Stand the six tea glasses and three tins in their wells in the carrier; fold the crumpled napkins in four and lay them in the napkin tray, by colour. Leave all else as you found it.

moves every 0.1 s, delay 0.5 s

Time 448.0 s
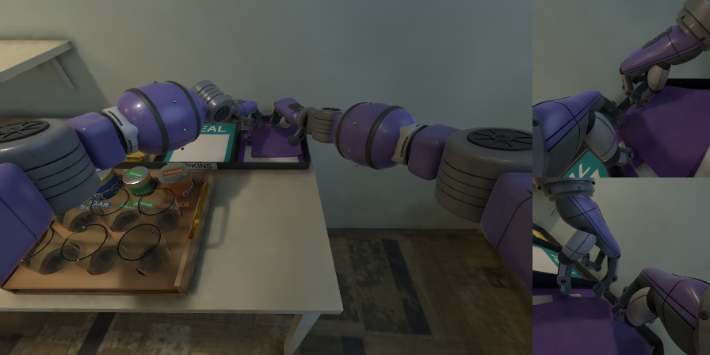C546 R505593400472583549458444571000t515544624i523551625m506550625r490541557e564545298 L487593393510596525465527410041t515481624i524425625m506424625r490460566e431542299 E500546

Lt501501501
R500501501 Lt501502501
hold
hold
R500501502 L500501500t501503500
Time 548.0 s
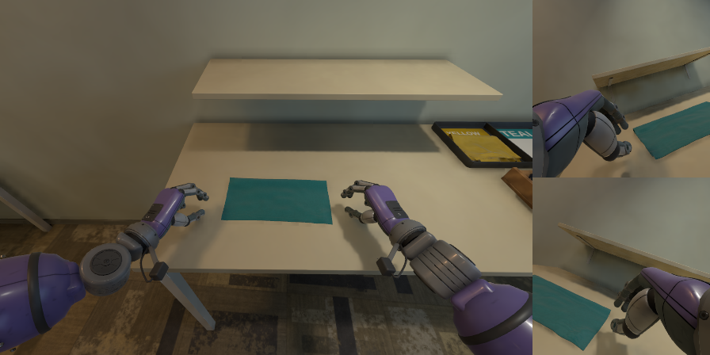C546 R549606335467574559498437578020t515529624i524564626m506564626r490540566e600584222 L457607334544571556495564423020t515471624i524436625m506435625r490460566e381560246 E500546

R493489504491492489500t500496500i500504500m500504500
R493490504491492488500t500499500i500501500m500501500
R493492504491491488500t500494500i500505500m500506500
R492492504491491488500t500499500i500501500m500501500
R490493505492490490500t500494500i500506500m500506500
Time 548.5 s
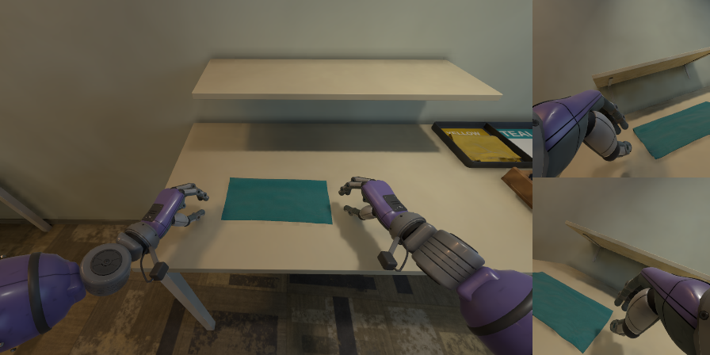C546 R547604336470579553489442580025t515527625i524567626m506567626r490540566e607578229 L457607334544571556495564423020t515471624i524436625m506435625r490460566e381560246 E500546

R488494506492487492500t500499500i500501500m500501500
R487497507493486493500t500494500i500506500m500506500
R486499508493485494500t500499500i500501500m500501500
R484500509493485495500t500494500i500506500m500505500
R484501509494485495500t500499500i500501500m500500499
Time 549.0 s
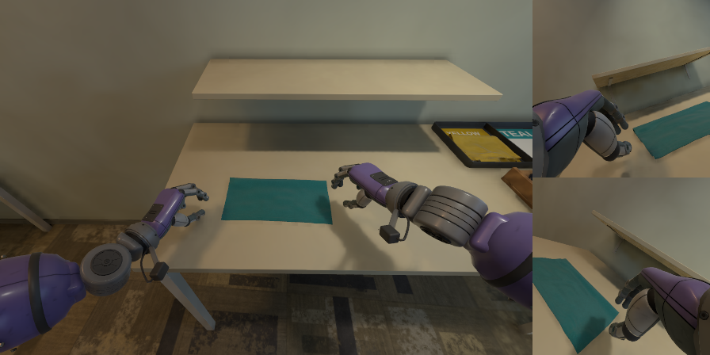C546 R544600337483592535465461585034t515522625i524571626m506572626r490540566e613562246 L457607334544571556495564423020t515471624i524436625m506435625r490460566e381560246 E500546

R483502509494485495500t500494500i500506500m500506500
R484502509493485495500t500499500i500501500m500501500
R484503508493485494500t500494499i500506499m500506500
R484504508494484495500t500498500i500501500m500501500
R484505506497484496500t500493500i500506500m500506500
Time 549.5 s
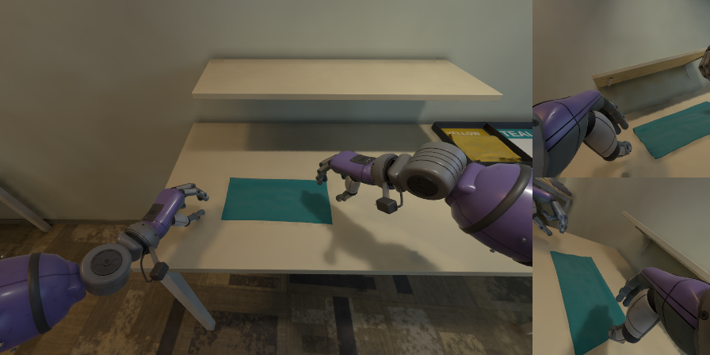C546 R537599341488598518439478576044t515518625i524577626m507577626r490540566e609558260 L457607334544571556495564423020t515471624i524436625m506435625r490460566e381560246 E500546

R485506505499484497500t501498500i500501500m500502500
R485508505499483498500t501493500i500506500m500507500
R485509505500483499500t500497500i500503500m500503500
R485510505500483499500t500492500i500508500m500508500
R486510505500483498500t500497500i500503500m500503500
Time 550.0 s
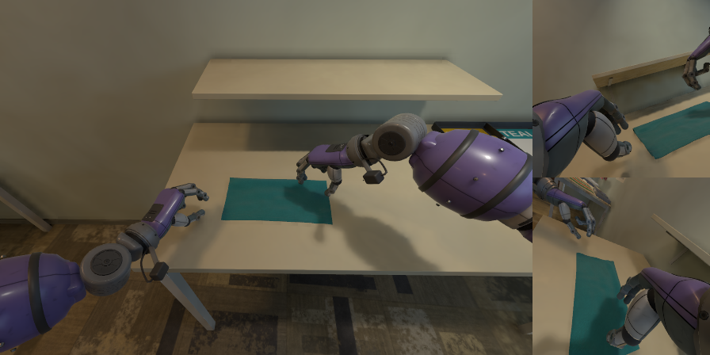C546 R528601345495600504418494557056t514512624i524583625m507582625r490540566e599558274 L457607334544571556495564423020t515471624i524436625m506435625r490460566e381560246 E500546

R488511504500483498500t500494500i500506500m500506500
R490512503499485499500
R492514502499490499500
R493517502500495499500e489502505
R496516501
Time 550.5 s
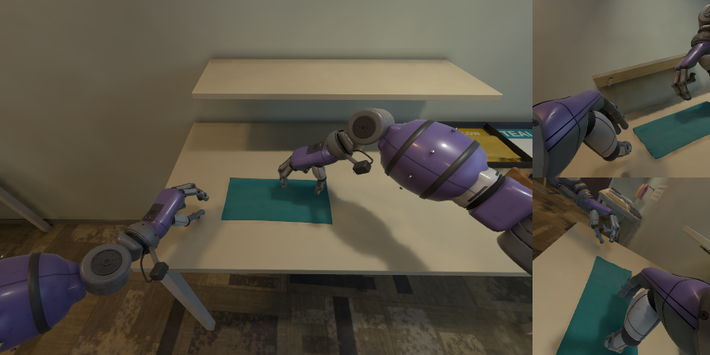C546 R519606347498600501403498525073t515503625i524591626m507591626r490540566e585560285 L457607334544571556495564423020t515471624i524436625m506435625r490460566e381560246 E500546

R498513501
R500508501
hold
hold
hold
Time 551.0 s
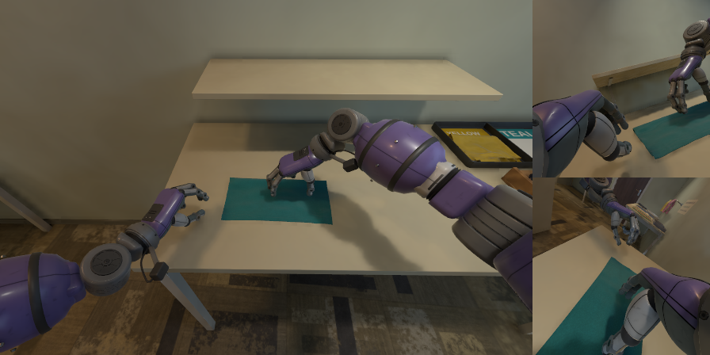C546 R515612349500600500400500505082t515498625i524595626m507595626r490540566e577561289 L457607334544571556495564423020t515471624i524436625m506435625r490460566e381560246 E500546

R500502499
R500505500
R500506500
R500505500
R500503500
R500503500
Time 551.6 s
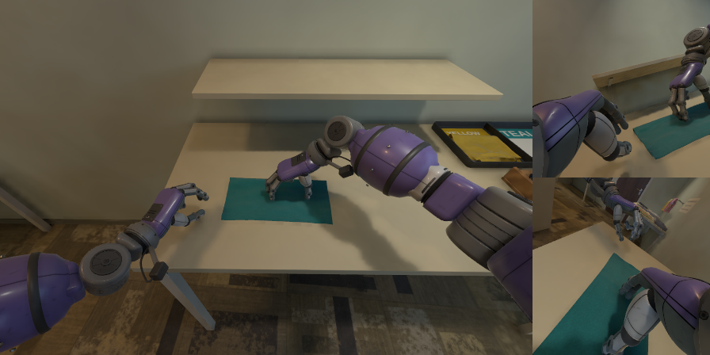C546 R514616349500600500400500505082t515498625i524595626m507595626r490540566e576562289 L457607334544571556495564423020t515471624i524436625m506435625r490460566e381560246 E500546

R500503500
Rm499501500
hold
R500503500
hold
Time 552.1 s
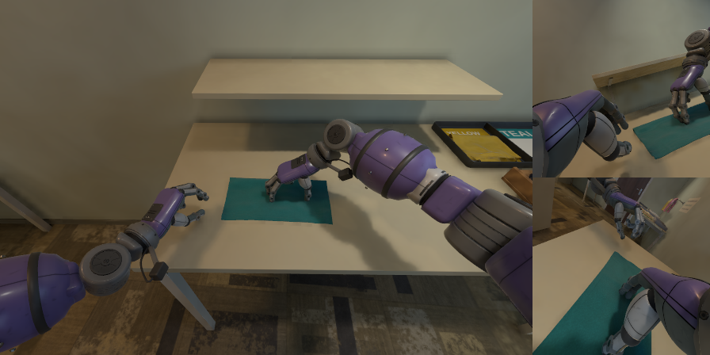C546 R514618349500600500400500505082t515498625i524595626m507595625r490540566e575563289 L457607334544571556495564423020t515471624i524436625m506435625r490460566e381560246 E500546

hold
R500503500500500500500
Rm500501501
R501503500500502501500t500500499i500501499
R501503499500506500500
R501503499499510500500t500501500
R500503499499514500500
R500503500500516499500
R501503499500517499500
R501503499500517500500t501501500m499499500
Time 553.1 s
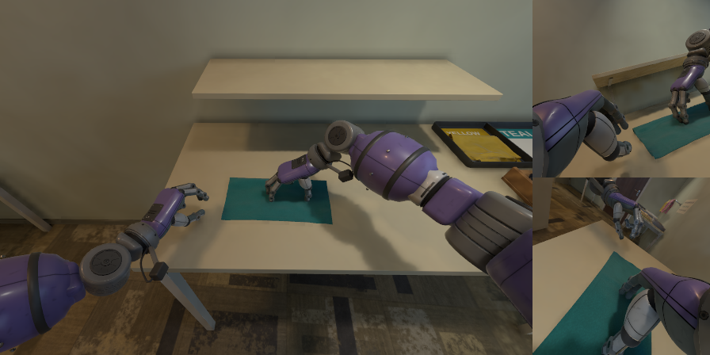C546 R514618349498600501400498508083t515497624i524595625m506596626r490540566e576564288 L457607334544571556495564423020t515471624i524436625m506435625r490460566e381560246 E500546

R501503499500518500500
R501504499499518500500t502501500
R501504499499517500500m500499500
R500503499500517500500t502501501
R500503499500518500500
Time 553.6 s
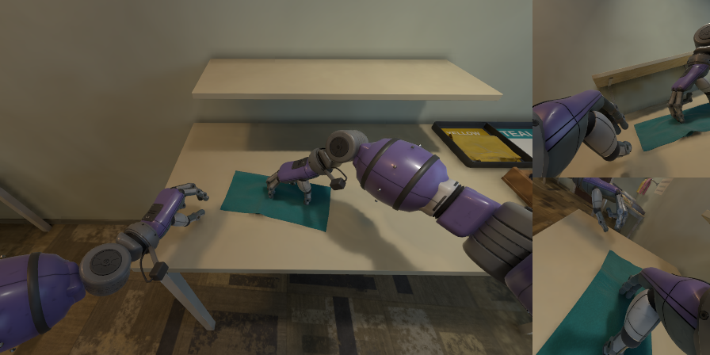C546 R514618349499600501406499534083t514498624i524596625m507597625r490540566e581565285 L457607334544571556495564423020t515471624i524436625m506435625r490460566e381560246 E500546

R500504499500518500500t502501501
R500504499500518500500t503501501
R500504498500518500500m500499501
R500504498500518500500t503502500
R501504497500518500500t503502500m500499500
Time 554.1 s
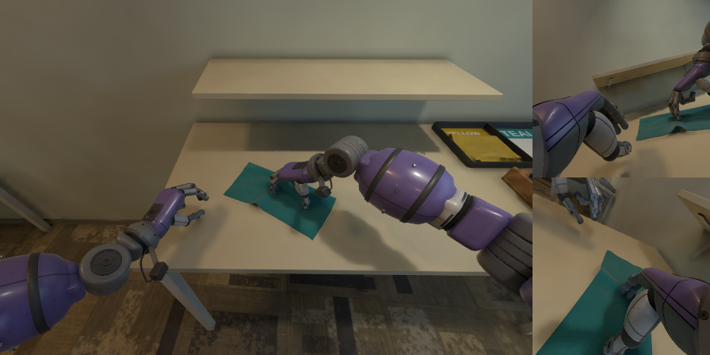C546 R514618349499600501422498562083t514498624i524596625m506596625r490540566e585567281 L457607334544571556495564423020t515471624i524436625m506435625r490460566e381560246 E500546

R500504496500517500500t503502500
R500503495500517500500
R500503495500518500500
R499504495500519500500
R499504495500518500500
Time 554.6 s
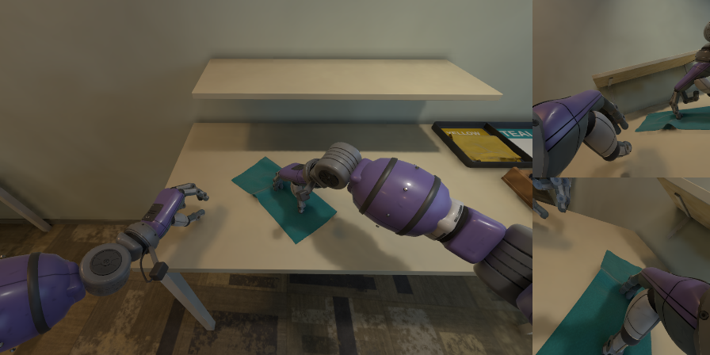C546 R514618348500600502446499584083t515498625i524596625m507596626r490540566e585570279 L457607334544571556495564423020t515471624i524436625m506435625r490460566e381560246 E500546

R500503496500517500500m499500500
R499503496500517500500
R499503496500516500500
R500503496500514500500
R500504497500511499500t501500500
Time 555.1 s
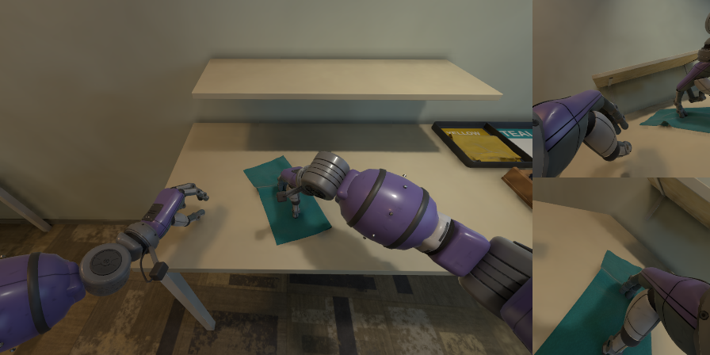C546 R514618346500600501479499598082t515498624i524596625m506595625r490540566e580576277 L457607334544571556495564423020t515471624i524436625m506435625r490460566e381560246 E500546

R499504497500509499500m500500501
R500503498500506500500
R500503498500503500500
Rm500499500
Rt501500500
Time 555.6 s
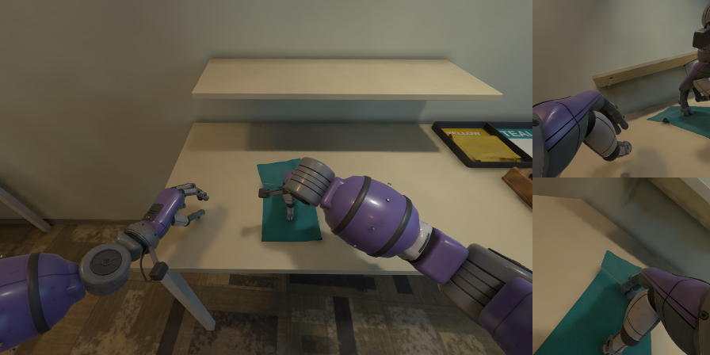C546 R513618345500600501504499600082t516499625i524596625m506596625r490540566e576579277 L457607334544571556495564423020t515471624i524436625m506435625r490460566e381560246 E500546

Rm500498500
hold
R500503498t500500501
R499503495t500500501
R497503491500499500500t500499500m501498500
R496504488500498500500
R496504486500498500500i500497501m500499500
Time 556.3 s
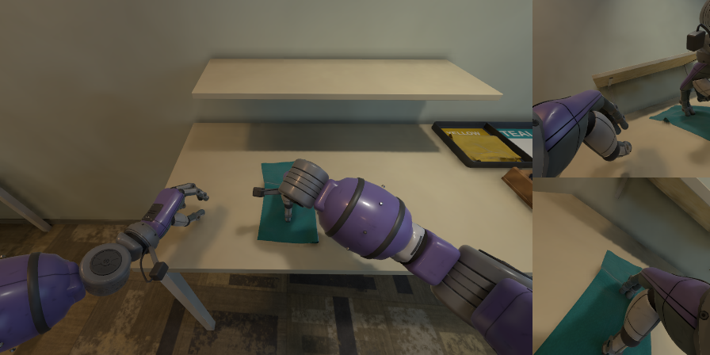C546 R513618344500600501511499599083t516498624i524596625m506596625r490540566e573580277 L457607334544571556495564423020t515471624i524436625m506435625r490460566e381560246 E500546

R495503485500498500500t500504501i500494501m500497500r500500499
R495503485500498500500r500500497
R496504486500498500500t500502500m500498500
R497504485499498499500t501499500r500500497
R497504485499498499500t501497499r500501498
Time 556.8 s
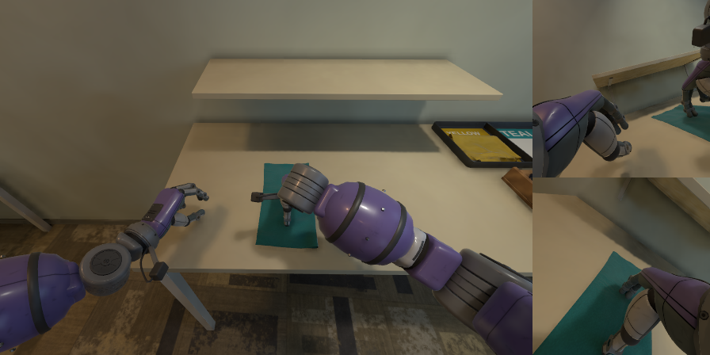C546 R512618340500600501509499600082t515498625i524595625m507595625r490540566e574581275 L457607334544571556495564423020t515471624i524436625m506435625r490460566e381560246 E500546

R496503485500498500500r500501500
R496503485r500500501
R496503485m500499500
R497503485r500500501
R497503485r500500501
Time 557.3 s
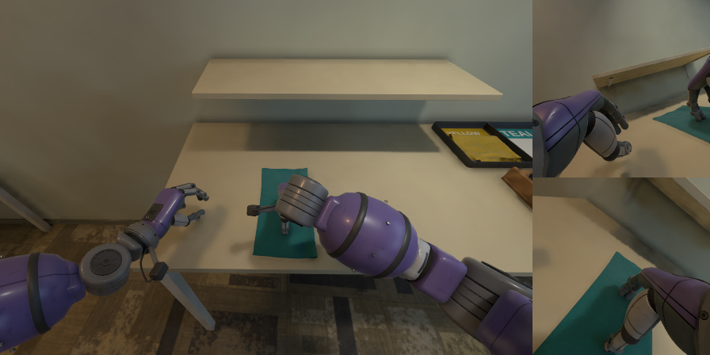C546 R509618332500600500505500600075t515502625i524590626m507593625r490540562e575583273 L457607334544571556495564423020t515471624i524436625m506435625r490460566e381560246 E500546

R497503485
R498503487r500500501
R498504488
R498503490r500500501
R498503491
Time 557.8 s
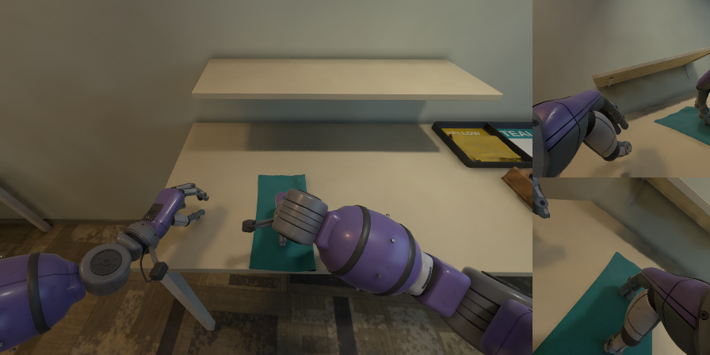C546 R507618325500600501504499600075t515501625i524590626m507592625r490541563e575585270 L457607334544571556495564423020t515471624i524436625m506435625r490460566e381560246 E500546

R499503494500499500500
hold
hold
hold
R500496499 L500500496502500501500t500501500i500499500m500499500
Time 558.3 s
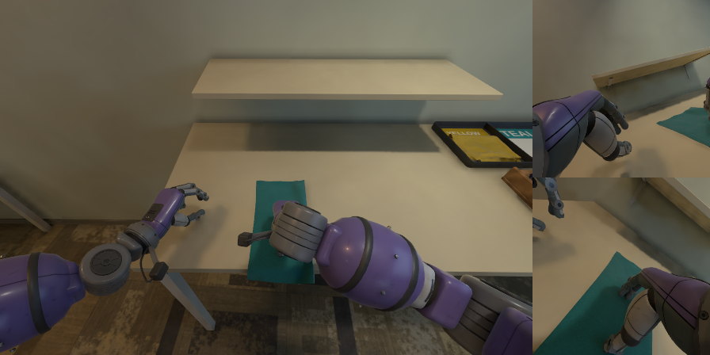C546 R506618320500600501504499600075t515501625i524590626m507592625r490541565e575587268 L457607334544571556495564423020t515471624i524436625m506435625r490460566e381560246 E500546

R501488499 L501499491504501502500t500503500i500498500m500498500
R503483497504499500500t500499500i500501500m500501501 L502498487507501502500i500498500m500498500
R506483495508498500500i500502500r500500501 L502498484509501503500i500498500m500498500
R508489493511497501500t500501500i500503500m500501500 L503498481510502504500t500502500i500497500m500497500
R509494492513496502500t500502500i500501500m500499500 L503498480510502504500t500502500e498498494
R510496491515495502500t500503501 L503499480510502504500t500504500i500497500m500497500
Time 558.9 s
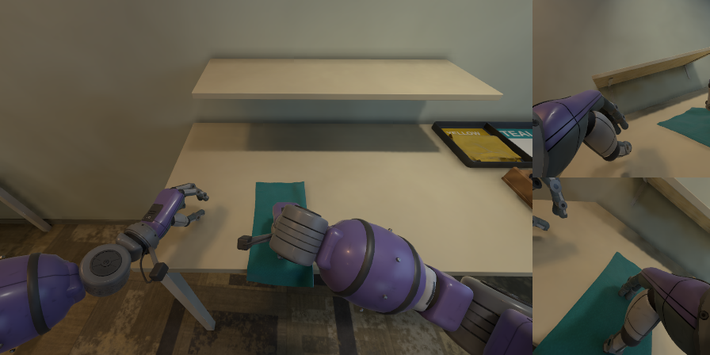C546 R506617318500600501503500600076t515500625i524590626m507592625r490541565e575586268 L457607332543570557494565424021t515471624i524435625m506435625r490460566e381560244 E500546

R510496490516495501500t500507501i500496500m500496500r500500498e526495480 L503498480511502504500
R510497490515495501500t500502500i500498500m500498500r500500501 L504499479511502505500t500504500i500496500m500496500
R511498491515495502500t500501500i500501500r500499500 L504500479511502504500i500498500m500498500
R512498490515495502500t500496499i500500499m500499500r500500501 L505501479510502503500t501504500i500496500m500496500
R511497490515495502500t500501499i500497499m500497499 L507502480510501502500t501502500i500498500m500498500
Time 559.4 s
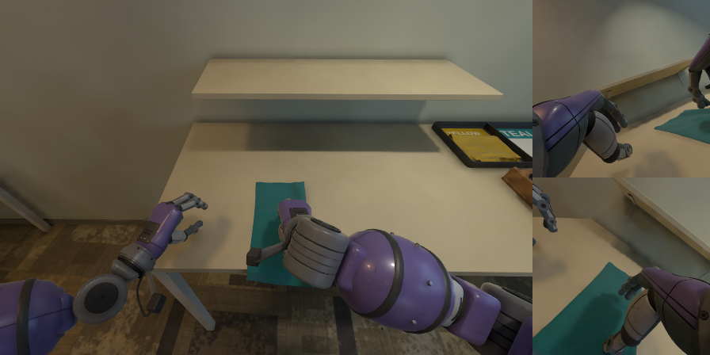C546 R510610316497598519498481598077t515501625i524592626m507592626r490541566e585585262 L459606323540562567488577437029t515475624i524431625m506431625r490460566e380560240 E500546

R511498491515495502500i500496500m500497500 L509503479510501499500t500504500i500496500m500496500
R510499491515495501500t500504500i500496500m500497500 L509504479508501497500t500502500i500498500m500498500
R510500490516495501500e516490481 L510506479508500496500t500505500i500496500m500496500
R510500489516495502500t500507500i500495500m500496499r500500498e514490483 L511506479508500496500t500502500i500498500m500498500
R509501487515496503500t500501500i500499500m500499500r500499500e512491482 L511505480508500496500t500505500i500496500m500496500
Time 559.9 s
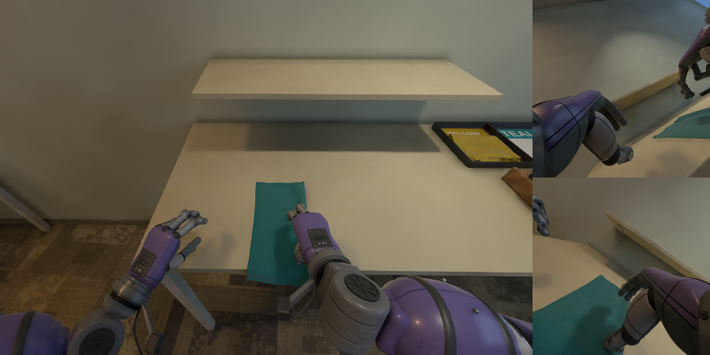C546 R515608312492590544490456589072t515503625i524591626m507590626r490540566e595583252 L460605313539552576480586452037t515479624i524427626m506427625r490460566e380562237 E500546

R509502485515496504500t500505500i500498500m500497500r500500499e509493482 L512506480508500495500t500502500i500498500m500498500
R509503482515496504500t500499500i500502500m500501500r500500501e507495484 L512506480508500495500t500505500i500495500m500495500
R508505480515496505500m500501500 L512507480508500496500t500502500i500498500m500498500
R507506479516496505500 L514508482508500496500t500505500i500495500m500496500
R506506479516496505500 L515511485508500496500m500497500
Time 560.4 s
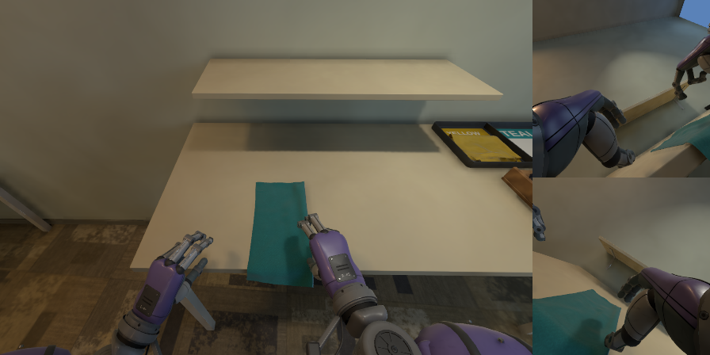C546 R520606307485573567484432571062t515508625i524585625m506585625r490541565e605577240 L466606302541536584484593468047t515484624i524422626m506422626r490460566e384570234 E500546

R506505480515496505500 L517513489506500498500
R506506481515496505500 L517515493503500499500
R505508482515496505500 L517516496501500499500
R503510484514496505500 L516516498501500499500
R499517489511498504500 L515515499
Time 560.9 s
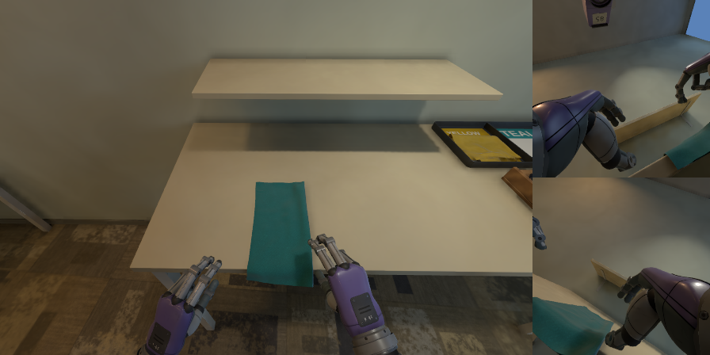C546 R524608298474550583486413548061t515509624i524585625m506585625r490540566e608575232 L472609291544519588492598482057t515489624i524417626m506417626r490460566e391580231 E500546

R496525492509499503500 L514514500501500500500
R494526496506500502500 L512512500501500499500
R494523498504500501500 L511510500501500499500
R496518500503500501500 L509507500501500500500
R497513501502500501500 L506506500
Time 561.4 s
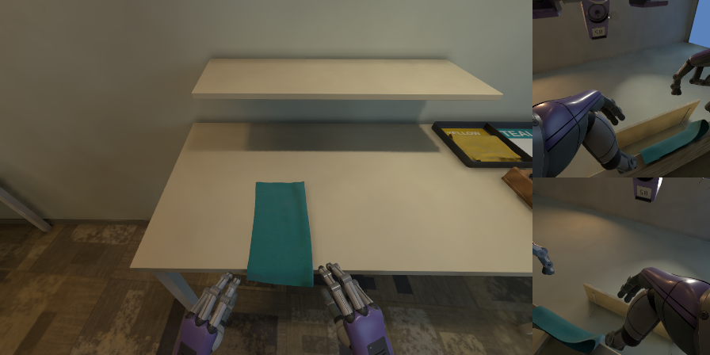C546 R527611287463520591493402519061t515509624i524585625m506585625r490540566e603581229 L482618287544511589495599490062t515492624i524415626m506415625r490460566e404592231 E500546

R498507501 L503504499
R499502500
hold
hold
hold
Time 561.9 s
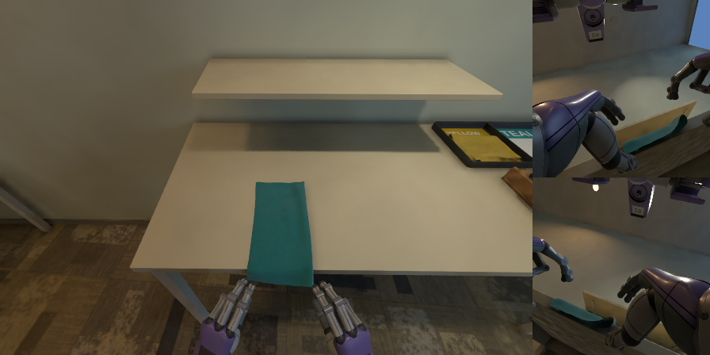C546 R524622285462510592496400509061t515509624i524585625m506585625r490540566e595589230 L488623287544509589496600492062t515492624i524415626m506415625r490460566e410596232 E500546

hold
R501501500
R501501501
hold
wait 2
R499499502
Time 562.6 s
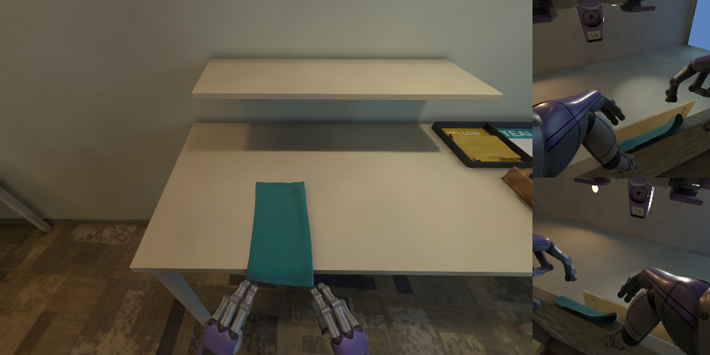C546 R524624286462509592496400508061t515509624i524585625m506585625r490540566e593591230 L489624287544509589496600492062t515492624i524415626m506415625r490460566e411596232 E500546

R497499505
R495499508
R495499510i500499500
R495499511
R494498511t500501500
R494498511i500499500m500499500
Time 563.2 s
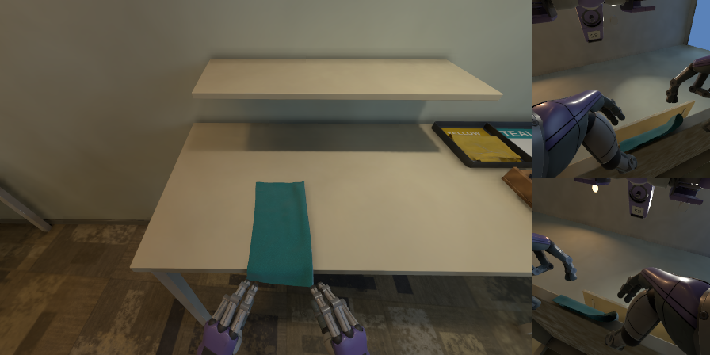C546 R524624286462509592496400508061t515509624i524585625m506585625r490540566e593591230 L489624287544509589496600492062t515492624i524415626m506415625r490460566e411596232 E500546

R495498511t500503500i500497500m500497500
R496497510t500503500i500498500m500498500
R496496508t500508500i500496500m500496500r500500498
R497494504t500504500i500495500m500496500r500500501
R499492500t500504500i500495500m500495500r500500501
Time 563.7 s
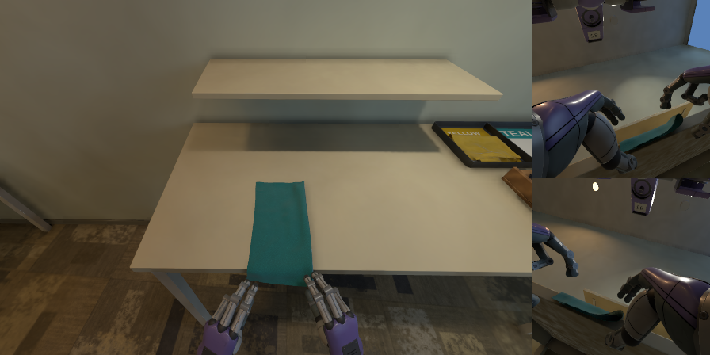C546 R521623292462509592496400508061t515509624i524585625m506585625r490540566e591592232 L489624287544509589496600492062t515492624i524415626m506415625r490460566e411596232 E500546

R500493496t500504500i500495500m500495500
R500496495i500495500m500495500
R500497496t500504500i500495500m500495500
R500498497t499504500i500495500m500495500
R500499498t499504500m500496500
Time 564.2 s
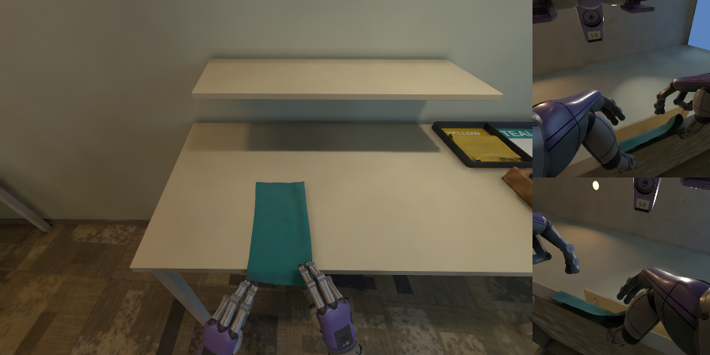C546 R519621296462509592496400508049t515515625i524579625m506580625r490540566e591591234 L489624287544509589496600492062t515492624i524415626m506415625r490460566e411596232 E500546

Rt500504500r500500499
Rt500501500r500500499
Rt500501500r501500500
Rt500503500i500498500m500497500r500500501
R500502499t500505500i500495500m500495500
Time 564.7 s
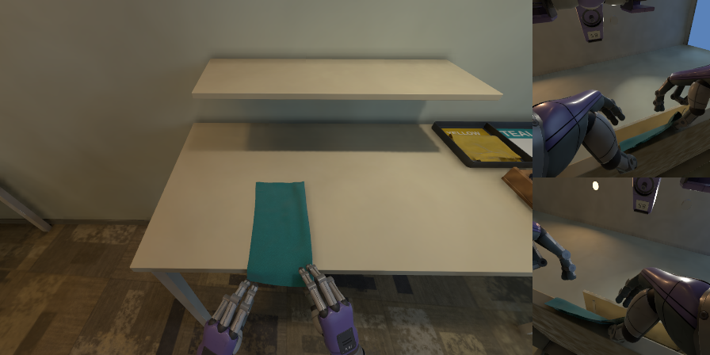C546 R519619294462509592496400508037t515520625i524572625m506573625r490540566e592591234 L489624287544509589496600492062t515492624i524415626m506415625r490460566e411596232 E500546

R500504499t500503500i500499500m500499500
R500505499t500507498i500497499m500497499r500500498
R500505499t500504500i500496500m500496500r500500499
R500505499t500504500
R500505499i500497501m500496501r500500501
R500504500t500504500i500495500m500495500
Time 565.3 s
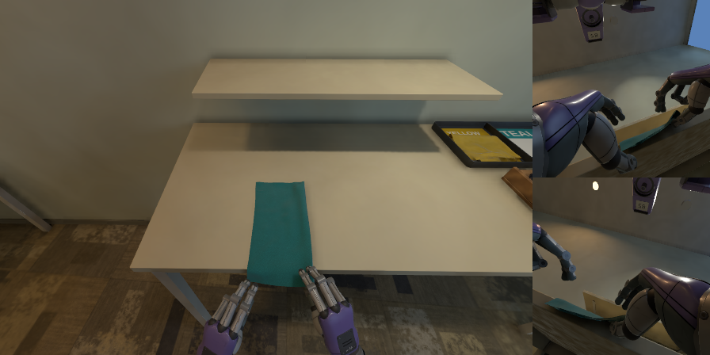C546 R519619294462509592496400508027t515526625i524568625m506568625r490540566e592591233 L489624287544509589496600492062t515492624i524415626m506415625r490460566e411596232 E500546

R500503500i500495500m500495500
Rt500504500i500494500m500494500
Rt500504500i500495500m500495500
Rt500504500i500494500m500495500
Rt500504500i500494500m500494500
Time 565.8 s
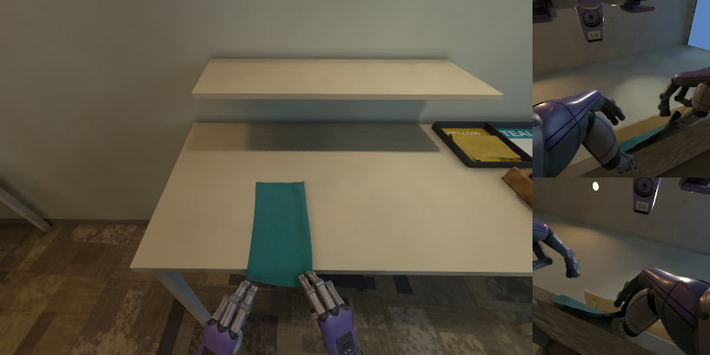C546 R519622293462509592496400508016t515532624i524563626m506563625r490540566e591592233 L489624287544509589496600492062t515492624i524415626m506415625r490460566e411596232 E500546

Rt500504500i500494499m500494499
Rt500505500i499493498m500494499
Rt500507499m500494499
Ri499497499m499497498
Rt501512496i498495498m499494497r500500498
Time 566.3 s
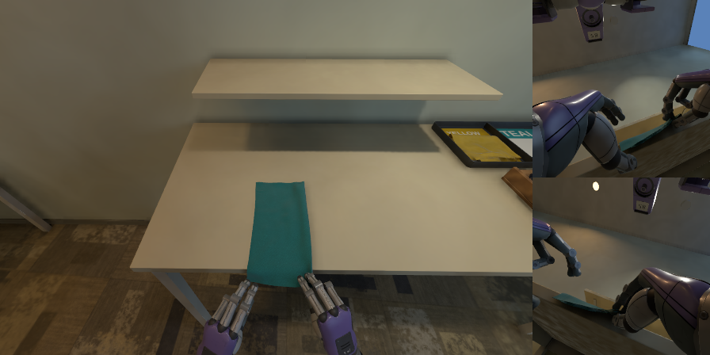C546 R519622293462509592496400508001t515538624i524554626m506554626r490540566e590592233 L489624287544509589496600492062t515492624i524415626m506415625r490460566e411596232 E500546

Rt502516494i497493497m499492495r500500497
Rt502516494r500500497
Rm499492496r500500497
Rr500500497
R501499498r500500497
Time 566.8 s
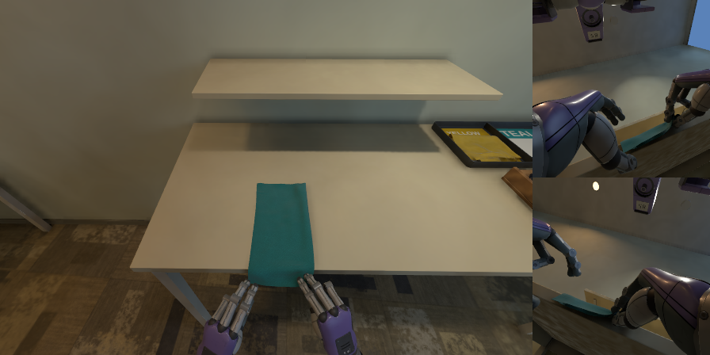C546 R519622293462509592496400508000t514538626i524551626m506551626r490540566e590592233 L489624287544509589496600492062t515492624i524415626m506415625r490460566e411596232 E500546

R501498497r500500497
R501498495r500501497
R501497495r500501497
R502497494
R502497494r500501499
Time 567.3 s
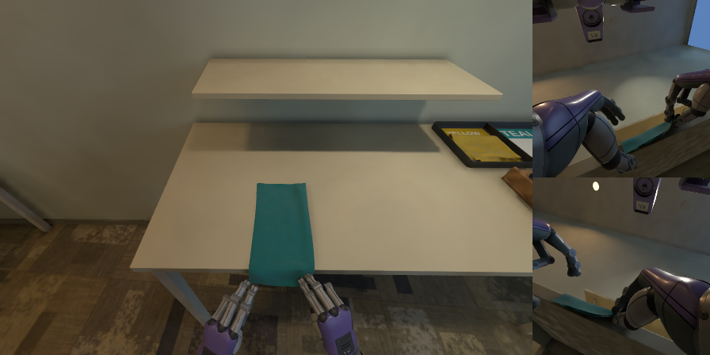C546 R519622293462509592496400508000t514537625i523550625m507551626r490540560e591592233 L489624287544509589496600492062t515492624i524415626m506415625r490460566e411596232 E500546

R501497495
R501497496r500501499
R501498497r500501499
R501499498
hold
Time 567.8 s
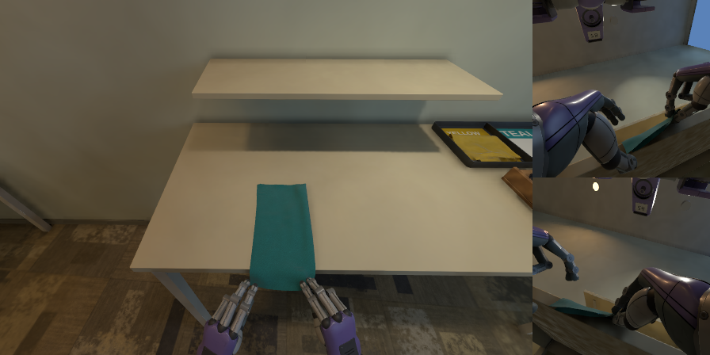C546 R520621291462509592496400509000t514537625i523550625m507551626r490541557e592591232 L489624287544509589496600492062t515492624i524415626m506415625r490460566e411596232 E500546

R500500499
hold
R500500500
hold
L501500501
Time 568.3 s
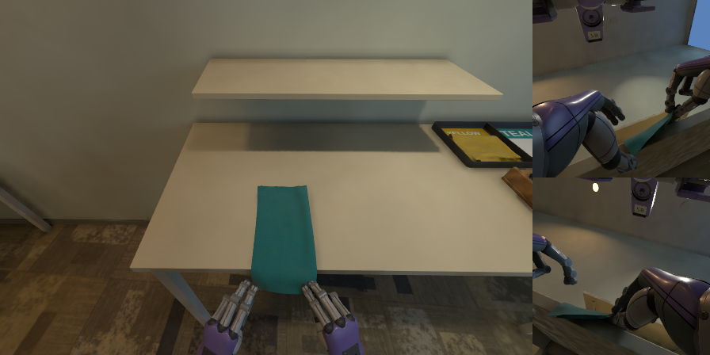C546 R520620289462509592496400508000t514537625i523550625m507551626r490543556e593590231 L489624287544509589496600492062t515492624i524415626m506415625r490460566e411596232 E500546

L502501503
L504502505t500501500i500499500m500499500
L506502507
L507502508t500502500i500498500m500498500
L508502509
L508501510
L507500510
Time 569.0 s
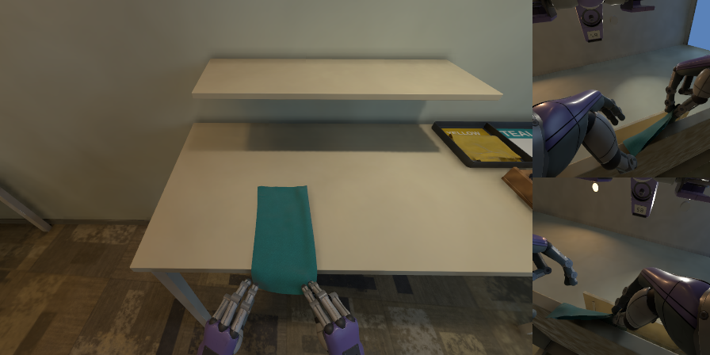C546 R520620289462509592496400508000t514537625i523550625m507551626r490543556e593590231 L489624288544509589496600492062t515492624i524415626m506415625r490460566e412597232 E500546

L506499510
L506499510
L506498510t500497500i500503500m500503500
L505496507t500495500i500501500m500502500
L504493503t500499500m500501500
